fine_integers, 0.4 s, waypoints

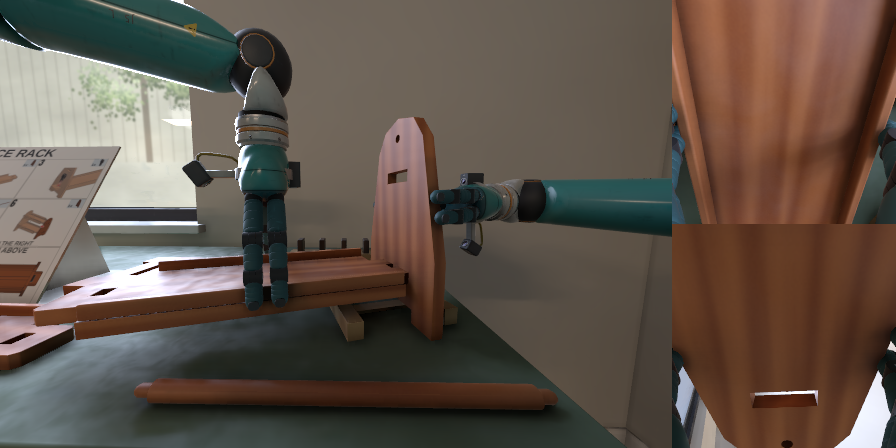R 485 -161 152, -11 99 -3, -99 -11 0, 126, tips 0 -81 142, 12 79 143, -12 75 146. L 465 29 74, 2 -1 -100, 99 11 2, 126, tips 0 76 145, 12 -78 144, -12 -78 144. Base. Head -9 6. Camera 179 -14 158, 98 -15 -10, -15 -99 0
48462,-16125,15216,-13169,11723,12741,12610,0,-8112,14190,1152,7948,14324,-1152,7469,14566,46532,2853,7393,20773,23287,58,12610,0,7559,14452,1151,-7836,14403,-1151,-7795,14440,0,0,0,-1502,1001

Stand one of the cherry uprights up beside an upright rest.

48414,-16109,15169,-13185,11680,12702,12610,0,-5116,15079,1152,5958,14915,-1151,5108,15210,46556,2471,7566,20765,23275,54,12160,0,4645,15121,1151,-6336,14903,-1152,-4895,15240,3,-1,-1,-1499,1002
